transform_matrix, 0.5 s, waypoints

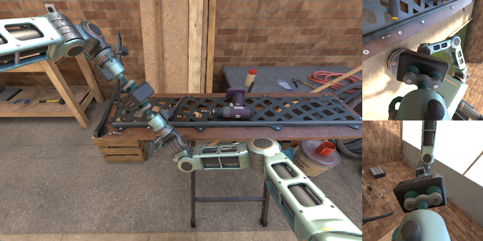R 543 129 1015, 35 59 72, -47 -56 68, 0. L 569 156 1049, -33 -59 -74, -47 -57 67, 40. Camera 132 -1 1336, 71 -1 -70, -1 -100 0
right matrix: -0.810 -0.469 0.351 0.543 0.580 -0.557 0.594 0.129 -0.083 0.685 0.724 1.015; gripper: 0.000
left matrix: 0.817 -0.475 -0.327 0.569 -0.569 -0.575 -0.588 0.156 0.091 0.666 -0.740 1.049; gripper: 0.040

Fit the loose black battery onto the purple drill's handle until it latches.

right matrix: -0.813 -0.415 0.408 0.552 0.582 -0.576 0.575 0.099 -0.004 0.704 0.710 1.005
left matrix: 0.816 -0.473 -0.332 0.580 -0.571 -0.573 -0.588 0.165 0.088 0.670 -0.738 1.064
